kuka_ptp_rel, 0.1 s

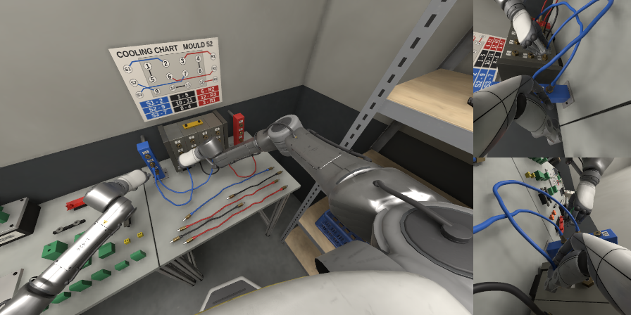R joints 71 27 -106 66 14 8 27, 732 53 70, 52 18 -83, -16 98 11, 0, tips 19 45 121, 20 54 120, 7 48 68, -11 46 61. L joints 19 41 -37 105 13 -45 -15, 680 274 95, 57 34 -74, -55 84 -4, 11, tips 16 -31 122, 18 -71 124, 7 -47 81, -11 -43 71. Torso joints 874. Base. Camera 129 -26 713, 65 -22 -73, -32 -95 0

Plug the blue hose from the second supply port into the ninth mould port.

R: PTP_REL {A1 -0.18, A2 0.43, A3 0.37, A4 0.96, A5 -0.34, A6 -0.65, A7 -0.09}
R: SET_thumb({thumb_x -2.0, thumb_y -10.0, thumb_z 2.1})
R: SET_index({index_x -2.1, index_y 10.0, index_z 3.0})
R: SET_ring({ring_x 0.2, ring_y -3.3, ring_z 2.4})
L: PTP_REL {A1 -0.07, A2 0.02, A3 0.03, A4 0.15, A5 -0.08, A6 -0.07, A7 0.04}
L: GRIP(10.8)
